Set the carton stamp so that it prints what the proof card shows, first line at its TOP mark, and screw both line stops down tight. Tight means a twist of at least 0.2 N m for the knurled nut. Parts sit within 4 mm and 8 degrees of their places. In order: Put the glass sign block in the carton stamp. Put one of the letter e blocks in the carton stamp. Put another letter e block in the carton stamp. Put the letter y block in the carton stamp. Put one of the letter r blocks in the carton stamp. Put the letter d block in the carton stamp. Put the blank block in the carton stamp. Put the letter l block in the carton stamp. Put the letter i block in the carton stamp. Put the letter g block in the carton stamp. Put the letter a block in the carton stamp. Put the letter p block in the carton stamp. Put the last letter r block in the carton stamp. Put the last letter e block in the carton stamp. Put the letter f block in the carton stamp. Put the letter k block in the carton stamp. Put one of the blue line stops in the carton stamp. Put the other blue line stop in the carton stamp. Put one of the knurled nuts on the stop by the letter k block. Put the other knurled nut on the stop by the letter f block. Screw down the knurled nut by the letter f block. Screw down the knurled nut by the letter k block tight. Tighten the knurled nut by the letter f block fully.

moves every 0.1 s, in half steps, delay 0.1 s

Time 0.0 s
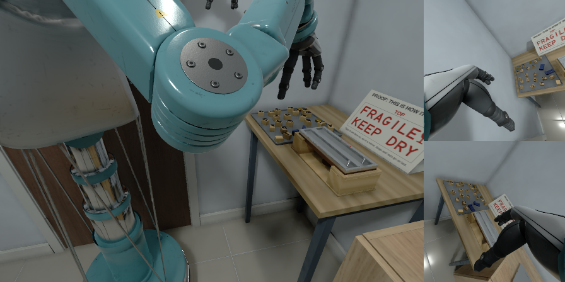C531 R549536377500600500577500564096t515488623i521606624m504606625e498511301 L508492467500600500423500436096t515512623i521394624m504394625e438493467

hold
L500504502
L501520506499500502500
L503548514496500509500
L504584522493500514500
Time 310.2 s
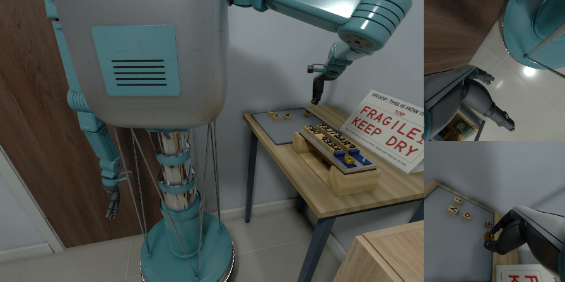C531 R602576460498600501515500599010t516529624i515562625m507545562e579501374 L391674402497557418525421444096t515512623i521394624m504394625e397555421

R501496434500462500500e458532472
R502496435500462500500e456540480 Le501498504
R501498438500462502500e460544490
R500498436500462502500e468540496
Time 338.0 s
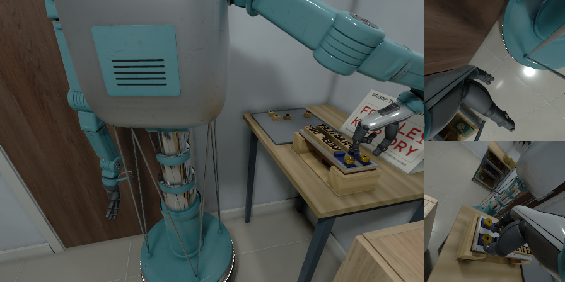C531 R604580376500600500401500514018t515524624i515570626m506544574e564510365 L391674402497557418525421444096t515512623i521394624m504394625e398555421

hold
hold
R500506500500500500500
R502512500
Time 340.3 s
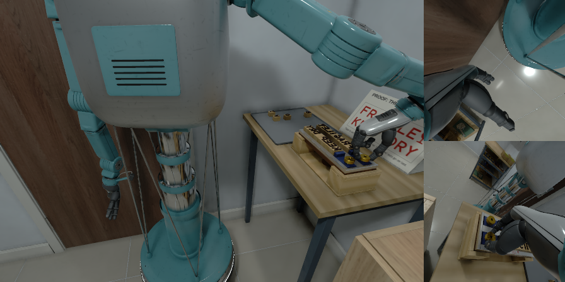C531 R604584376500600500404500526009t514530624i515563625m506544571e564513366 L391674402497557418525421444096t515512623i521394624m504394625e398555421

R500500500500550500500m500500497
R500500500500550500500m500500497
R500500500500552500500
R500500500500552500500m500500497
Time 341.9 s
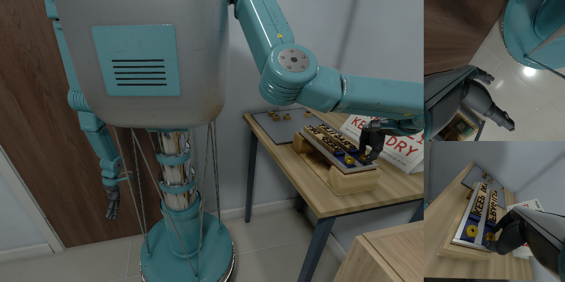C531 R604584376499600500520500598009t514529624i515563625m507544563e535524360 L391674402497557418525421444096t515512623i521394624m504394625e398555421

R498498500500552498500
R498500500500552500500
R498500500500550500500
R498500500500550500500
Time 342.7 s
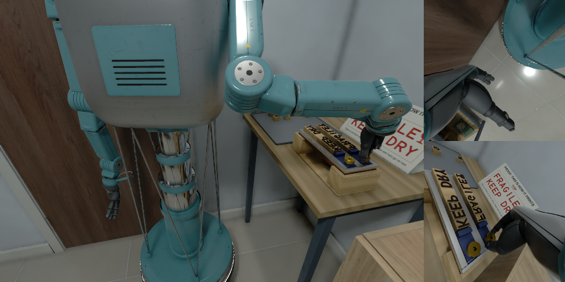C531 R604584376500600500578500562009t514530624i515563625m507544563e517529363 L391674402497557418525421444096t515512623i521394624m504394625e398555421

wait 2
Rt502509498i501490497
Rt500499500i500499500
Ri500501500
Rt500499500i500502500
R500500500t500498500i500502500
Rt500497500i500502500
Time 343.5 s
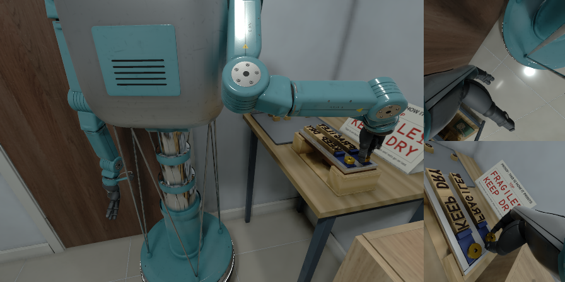C531 R604584376500600500580500560012t513528624i515566626m507544563e516529363 L391674402497557418525421444096t515512623i521394624m504394625e398555421

Rt501495500i500504500m500499504
Rt501497500m500500506
Rt502498500m500501507
Rm500500506
R500496500m500500505
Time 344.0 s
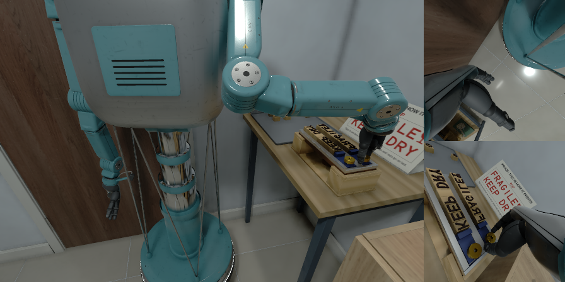C531 R604584376500600500580500560018t514524624i515570626m507544568e516529363 L391674402497557418525421444096t515512623i521394624m504394625e398555421

R500490500
R500484500500494500500
R500482500500480500500m500500501
R500486500500464500500
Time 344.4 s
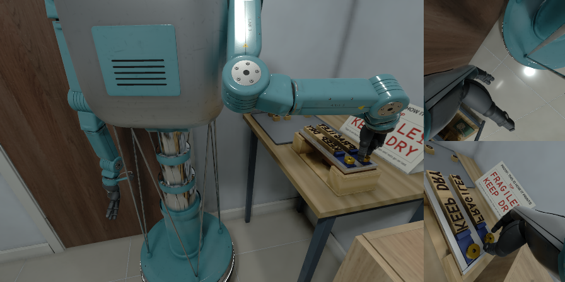C531 R604582376500600500579500561018t515524624i515570626m507544573e516528363 L391674402497557418525421444096t515512623i521394624m504394625e398555421

R502494500500448500500
R502498500500430500500
R500500500500410500500
R500500500500398502500
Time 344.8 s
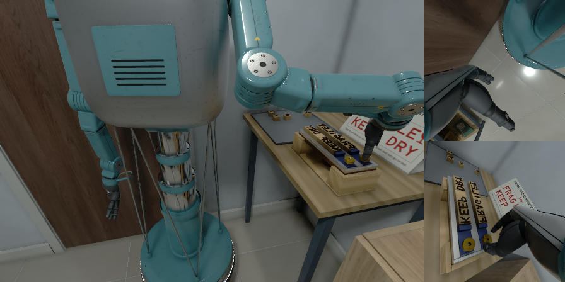C531 R604580376500600500552500586018t515524624i515570626m507543574e525524359 L391674402497557418525421444096t515512623i521394624m504394625e398555421

R502500500500394502500
R502500500498394500500
R500498500498394500500
R500498500498394500500
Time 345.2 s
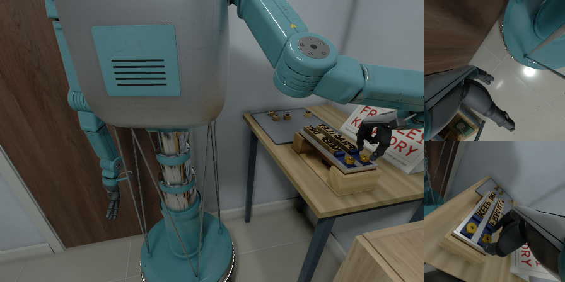C531 R604580376500600500478500598018t515524624i515570626m507543574e545518359 L391674402497557418525421444096t515512623i521394624m504394625e398555421

R500500500500394500500
R500500498500392500500
R500500498498392500500
R500500500498408500500
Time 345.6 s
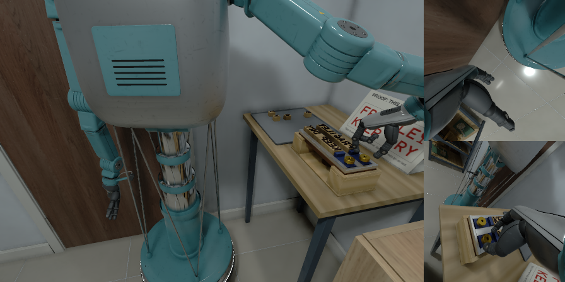C531 R604580376500600500415500553018t515524624i515570626m507543574e561512364 L391674402497557418525421444096t515512623i521394624m504394625e398555421

R502500501498434500500
R500500502500460500500
R500500500
hold
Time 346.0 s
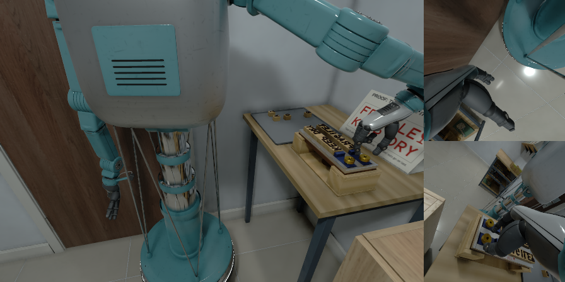C531 R604580376500600500400500504018t515524624i515570626m507543574e566509365 L391674402497557418525421444096t515512623i521394624m504394625e398555421

hold
hold
R500508500
R498514500
R500516500
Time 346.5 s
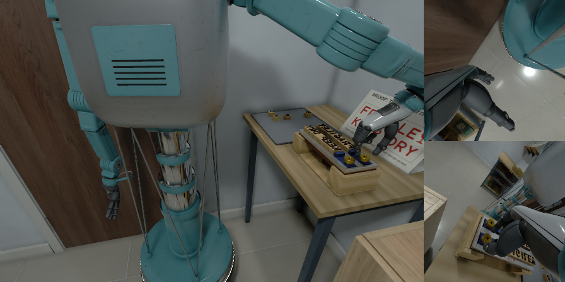C531 R604581376500600500400500503018t515524624i515570626m507543574e566509365 L391674402497557418525421444096t515512623i521394624m504394625e398555421

R500516500
R500514500
R500508500
hold
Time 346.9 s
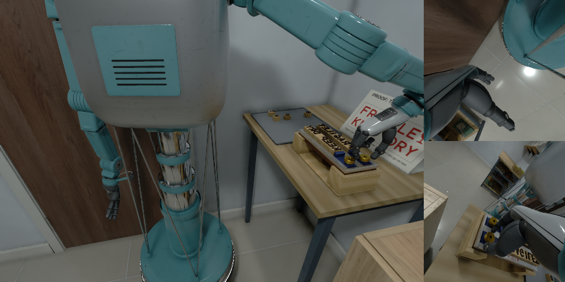C531 R604584376500600500400500503018t515524624i515570626m507543574e566510367 L391674402497557418525421444096t515512623i521394624m504394625e398555421

hold
Rt500502501i500496500
Rt500504501i500494500
Rt500504500i500494500
Rt500506500i500493500
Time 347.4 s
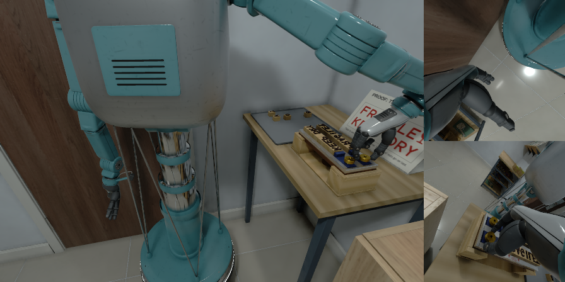C531 R604584376500600500400500503016t515525625i515567626m507543574e566511367 L391674402497557418525421444096t515512623i521394624m504394625e398555421

Rt500506500i500498500
Rt500502500i500499499
Rt501507498i502490497
Rt501514495i503482494m500500497
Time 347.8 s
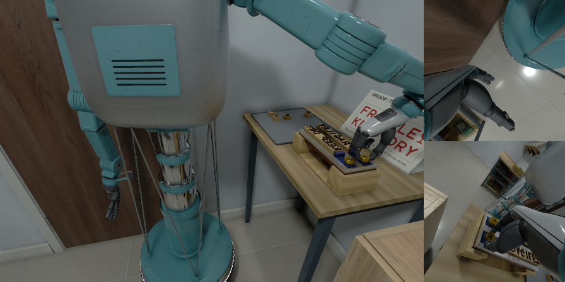C531 R604584376500600500400500503011t515529625i515565626m507544574e566511367 L391674402497557418525421444096t515512623i521394624m504394625e398555421

Rt502519493i504477492
R500500500500512500500m500500497
R500500500500524500500t502519494i503479493m500500497
R500500500500538500500m500500497
R500500502500546500500t503519494m500500497
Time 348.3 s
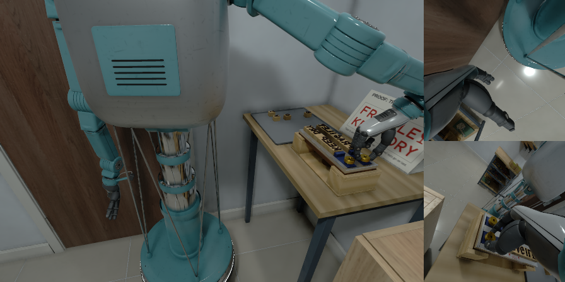C531 R604584376500600500401500512009t515529624i516563625m507544570e566511367 L391674402497557418525421444096t515512623i521394624m504394625e398555421

R500500502500550500500
R500500500500552500500m500500497
R500500500500552500500
R500500500500552500500
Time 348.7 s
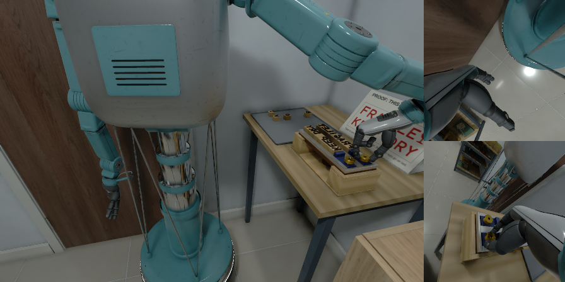C531 R604584376499600500411500546009t515529624i515562626m507544567e563514366 L391674402497557418525421444096t515512623i521394624m504394625e398555421

R500500500500552500500m500500497
R500500500500550500500
R498500500500550500500
R498500500500552498500m500501499
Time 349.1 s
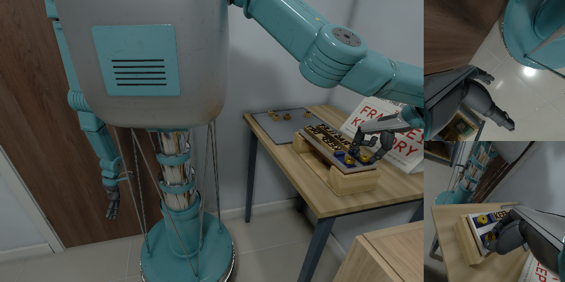C531 R604584376499600500435500576009t515529624i515562626m507544564e557516364 L391674402497557418525421444096t515512623i521394624m504394625e398555421

R500500500500552498500
R500500500500550500500
R500500500500550500500
R500500500500552500500
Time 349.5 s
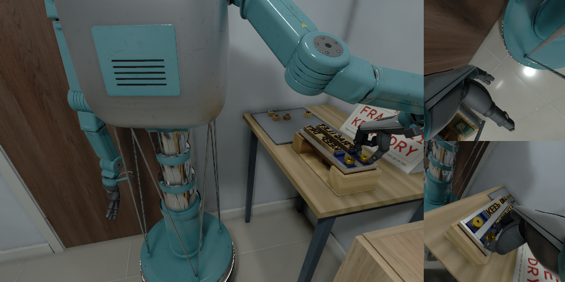C531 R604584376499600500467500595010t515529624i515562626m507545563e549519361 L391674402497557418525421444096t515512623i521394624m504394625e398555421

R500498500500552500500
R500500500502550500500
R500500500501550498500
R498500500500552498500
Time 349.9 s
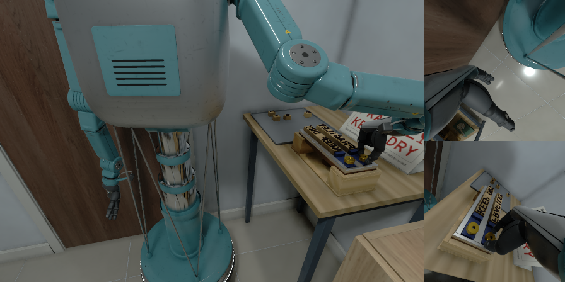C531 R604584376499600500505500600010t515529624i515562626m507545563e539522360 L391674402497557418525421444096t515512623i521394624m504394625e398555421

R498500500500552500500
R498500500500550500500
R500500500500550500500
R500500500500552500500
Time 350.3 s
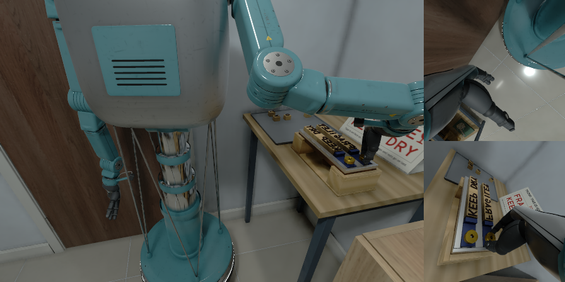C531 R604584376500600500542500591010t515529624i515562626m507545563e528525360 L391674402497557418525421444096t515512623i521394624m504394625e398555421

R498500500500552500500
R498500500500548500500
R498500500500540500500
R498500500500528500500
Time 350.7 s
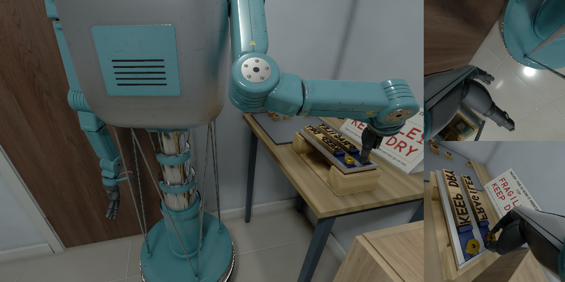C531 R604584376500600500572500569010t515529624i515562626m507545563e519527362 L391674402497557418525421444096t515512623i521394624m504394625e398555421

R498500500500514500500
hold
hold
Rt503515496i503485495
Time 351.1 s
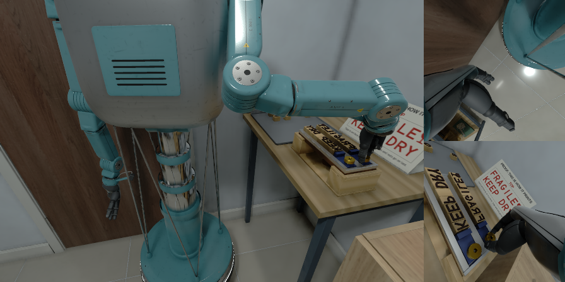C531 R604584376500600501581500559011t515528624i516563626m507545563e516528363 L391674402497557418525421444096t515512623i521394624m504394625e398555421

Rt501505499i501495499
Rt500499500i500501500
Rt500499500i499501500
Rt500498500i500501500
R500500500t500498500i500502500
Rt500494500i500506500m500500502
Rt501495500i500506499
Rt501498500i500504499m500498507
Ri500501500m499498508
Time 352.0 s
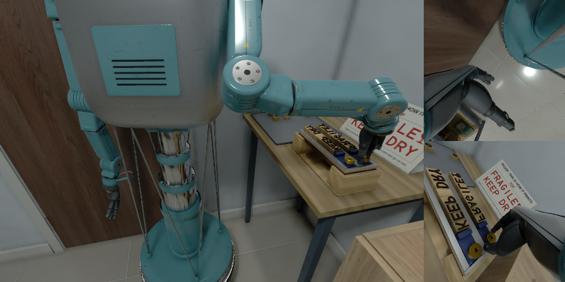C531 R604584376500600500580500559019t514523624i515569626m507545564e516528363 L391674402497557418525421444096t515512623i521394624m504394625e398555421

R500498500m499499507
R500494500i500499500m499501505
R500488500500498500500m500500502
R500482500500486500500m500501502
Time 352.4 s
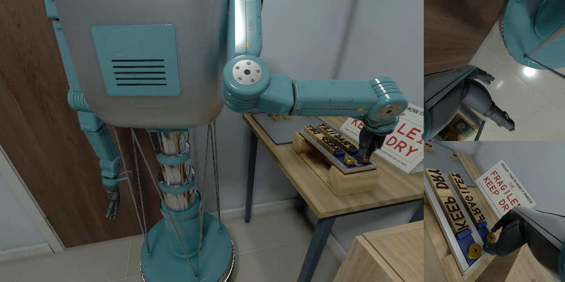C531 R604584376500600500580500559019t515523624i515571626m506543572e516528363 L391674402497557418525421444096t515512623i521394624m504394625e398555421

R500480500500472500500
R500488500500456500500
R500496500500440500500
R500500500500420500500
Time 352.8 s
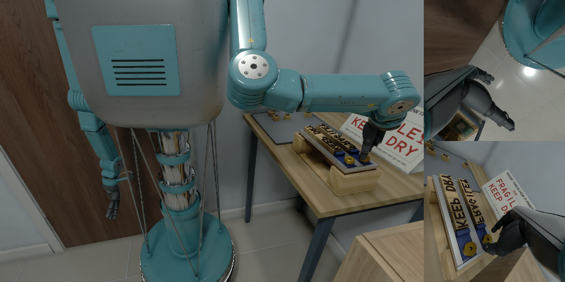C531 R604580376500600500568500574019t515523624i515570625m506544574e520525360 L391674402497557418525421444096t515512623i521394624m504394625e398555421

R502500500500404500500
R502500500500396500500
R500500500500394500500
R500498500498392500500
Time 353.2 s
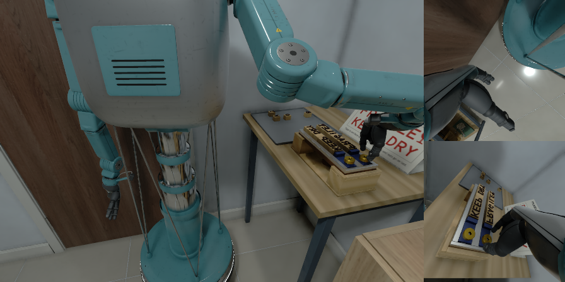C531 R604581376500600500508500600019t515523624i515570625m506544574e537520358 L391674401497557418525421444096t515512623i521394624m504394625e398555421

R500498500498392500500
R502500500499394502500
R502502500499394502500
R500500498498394500500
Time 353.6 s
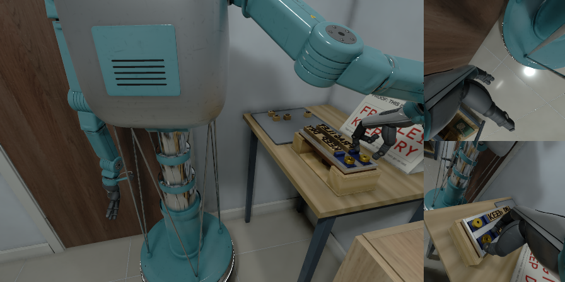C531 R604580376500600500435500576019t515523624i515570625m506544574e556514362 L391674402497557418525421444096t515512623i521394624m504394625e398555421

R500500498500398500500
R500500500500420500500
R500502502500446500500
R500502500498472500500
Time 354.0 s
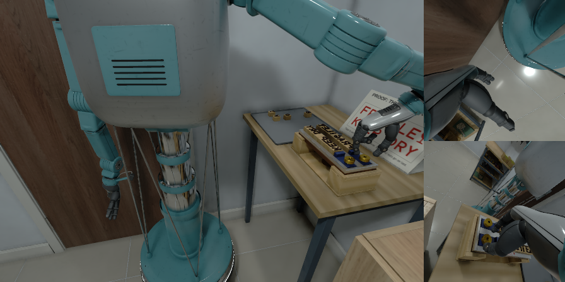C531 R604580376500600500401500515019t515523624i515570625m506544574e565509365 L391674402497557418525421444096t515512623i521394624m504394625e398555421

R500500500
hold
hold
R500506500
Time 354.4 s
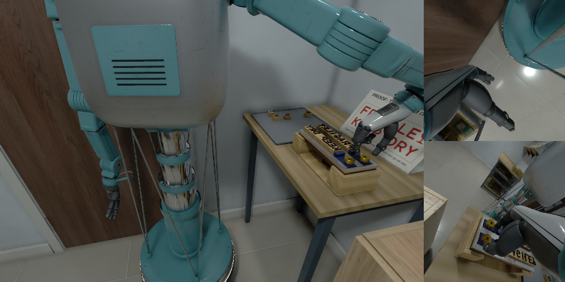C531 R604581376499600499400499503019t515523624i515570625m506544574e566508365 L391674402497557418525421444096t515512623i521394624m504394625e398555421

R498512500
R500516502
R500516502
R500512502
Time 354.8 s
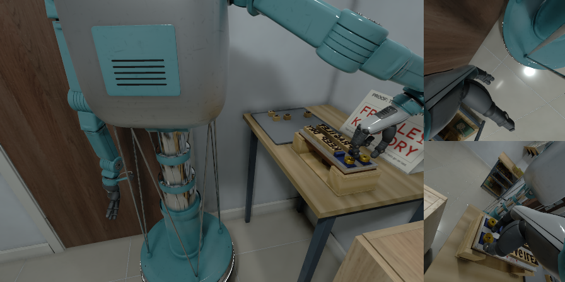C531 R604583376499600499400499503019t515523624i515570625m506544574e566509366 L391674402497557418525421444096t515512623i521394624m504394625e398555421

R500508500
hold
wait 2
Rt500505500i500495500
hold
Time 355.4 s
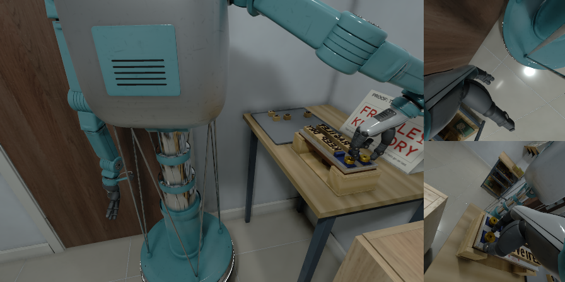C531 R604584376499600499400499503019t515523624i515570625m506544574e567510367 L391674402497557418525421444096t515512623i521394624m504394625e398555421

Ri500495500
Rt500504500i500495500
Rt500499500i500495500
Rt500501500i500499500
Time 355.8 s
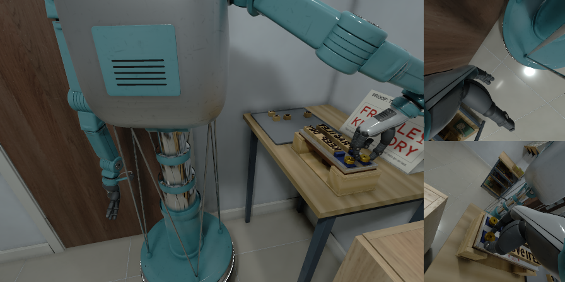C531 R604584376499600499400500503012t515527624i515565626m506544574e567510367 L391674402497557418525421444096t515512623i521394624m504394625e398555421

Rt501508498i501493498m500500499
Rt501516495i502486495m500500497
Rt502521493i503481493
Rt502519494m500500497
R500500500500506500500t502519494i503481493m500500497
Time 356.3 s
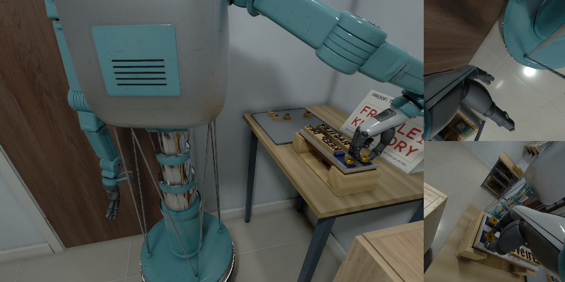C531 R604585376499600499400499503009t515529624i515563625m506544572e567510367 L391674402497557418525421444096t515512623i521394624m504394625e398555421

R500498500500518500500m500500497
R500498500500530500500m500500497
R500500500500542500500
R500500500500550500500t503519494i503482494m500500497
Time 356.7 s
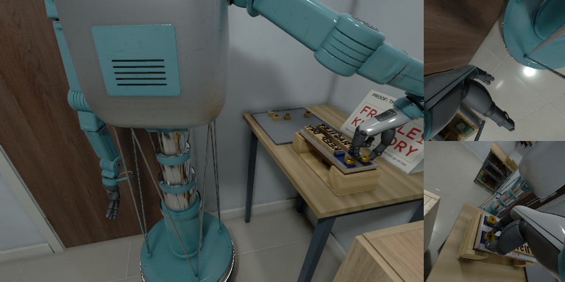C531 R604585376499600499402499519009t514529624i515563625m506544568e566511367 L391674402497557418525421444096t515512623i521394624m504394625e398555421

R500500500500552498500
R498500499500552498500
R498498499500550500500t504519494m500500497
R498498499500550500500
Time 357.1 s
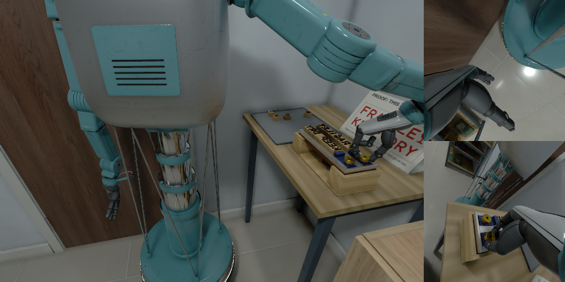C531 R604585376500600499416500554009t513529624i515562625m506544566e562514365 L391674402497557418525421444096t515512623i521394624m504394625e398555421

R500500498500552500500
R498498499502552500500
R498498499500552500500
R498500499500552500500
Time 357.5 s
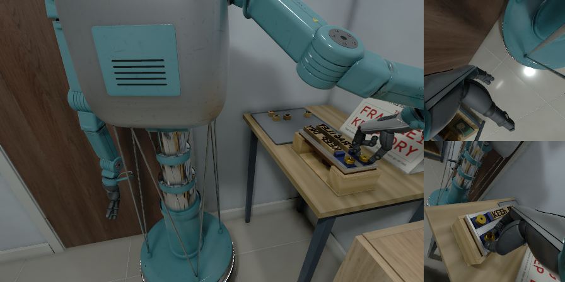C531 R604584376500600500442500581009t514529624i515562625m506544563e557516363 L391674402497557418525421444096t515512623i521394624m504394625e398555421

R498500499500550500500
R498498499500550500500
R498498500500552500500
R498500500500552500500
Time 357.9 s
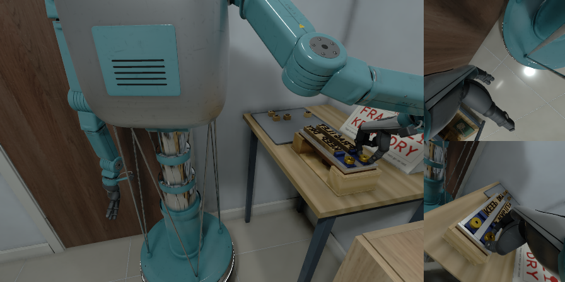C531 R605584376499600500476500597009t513529624i515562625m506544563e548519361 L391674402497557418525421444096t515512623i521394624m504394625e398555421

R498500500500552500500
R496498501500552498500t506520494m500501499
R496498501500550498500
R496500501500550500500
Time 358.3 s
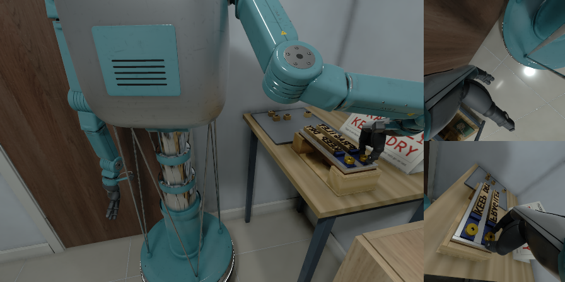C531 R605584376500600500514500599010t514529624i515562625m506545563e538522359 L391674402497557418525421444096t515512623i521394624m504394625e398555421

R496498501500552500500
R496498501500552500500
R496498501500550500500
R497498503500550498500
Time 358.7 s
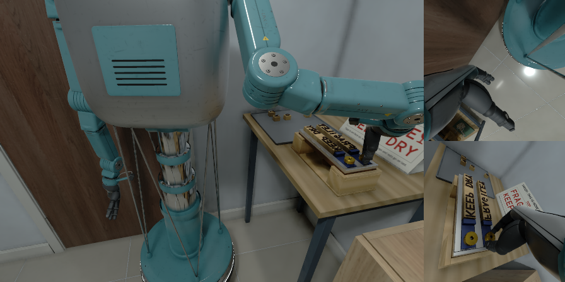C531 R604584376499600500550500587010t515529624i515563625m506545562e527525360 L391674402497557418525421444096t515512623i521394624m504394625e398555421

R499498502500552498500
R499498502500546500500
R499500502500534500500
R497500503500520498500
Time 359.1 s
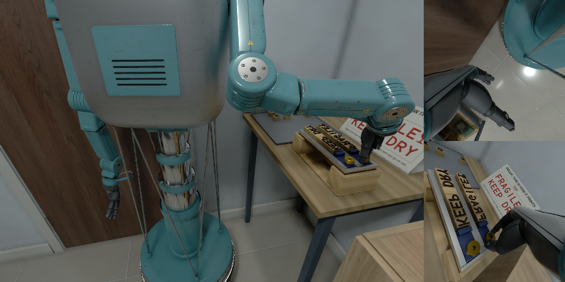C531 R604584376499600500577501564009t515530624i515563625m506545562e518527361 L391674402497557418525421444096t515512623i521394624m504394625e398555421

R497500503500508498500
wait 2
Rt502509497i502490497
Rt499500500i500499500
Rt500499500i500501500
Rt501498500i500501500
